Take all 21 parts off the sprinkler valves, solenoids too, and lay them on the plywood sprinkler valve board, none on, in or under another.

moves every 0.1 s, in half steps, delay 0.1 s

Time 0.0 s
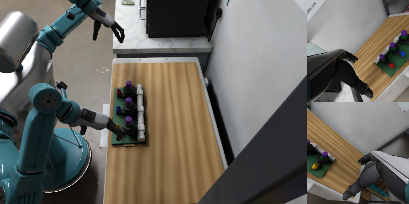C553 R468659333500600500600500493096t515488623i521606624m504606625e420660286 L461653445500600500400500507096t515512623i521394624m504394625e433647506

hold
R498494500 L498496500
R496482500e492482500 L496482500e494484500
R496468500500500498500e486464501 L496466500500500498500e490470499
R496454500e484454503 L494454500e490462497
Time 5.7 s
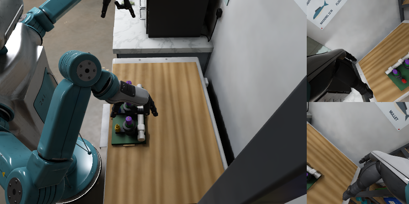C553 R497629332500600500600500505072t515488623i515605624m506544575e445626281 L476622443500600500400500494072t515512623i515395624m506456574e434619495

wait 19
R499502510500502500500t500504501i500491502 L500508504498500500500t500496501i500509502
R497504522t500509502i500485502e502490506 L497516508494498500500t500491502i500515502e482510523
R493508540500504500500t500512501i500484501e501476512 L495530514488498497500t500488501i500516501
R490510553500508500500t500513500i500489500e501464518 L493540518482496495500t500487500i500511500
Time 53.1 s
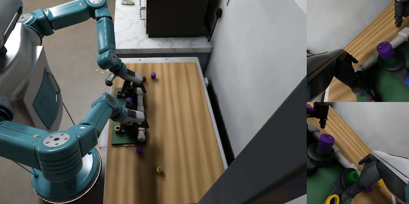C553 R494706366500600500599500513072t516484622i515599626m506543574e455624298 L491706415500600500401500489071t514516622i515404627m506456573e449636480

R556500508t500513504 L553500510t500488503
R546500529t504513504e514498537 L546502529t498488503i500496499
R531500546t506510502 L533502546t496490501
R511500553t509506501 L512500555t493494500
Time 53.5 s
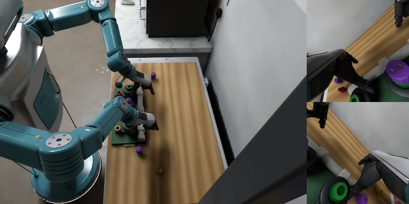C553 R505706365500600500599500514062t508494624i515599626m506544574e456625301 L502706414500600500401500488061t523506624i515404627m506456574e450637478

R488500553t509501500 L490500555t492500497e477492541
R471500542t507497499 L473500542t494505497
R456500529t505494499 L456500529t494509498
R449498509t502492499 L447500509t497511499
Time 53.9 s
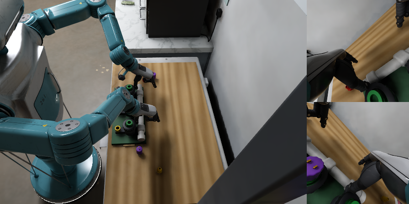C553 R504706376500600500599500514053t517503625i515599626m506544574e459625309 L502706425500600500401500488051t516495624i515402626m506456574e446636486

R449500489t499491499 L447500488t500511499
R458500467t496491499 L456500469t502510499
R473500454t494493499 L469500454t504508499
R495500448t492495499 L490500445e527494456
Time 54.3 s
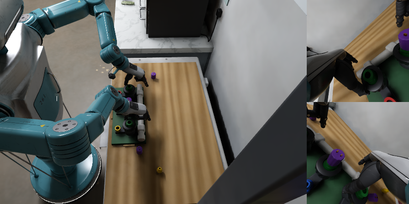C553 R494706375500600500599500513061t522495625i515599626m506544574e458624307 L491706425500600499401500489062t510507623i515402626m506456574e444636489

R516500447t492499499 L512500445t506501501
R535500456t492504500 L533498456t506498501
R550502471t494508501 L548500473t505495502
R557500494t497510502e503500510 L552500495t503492502
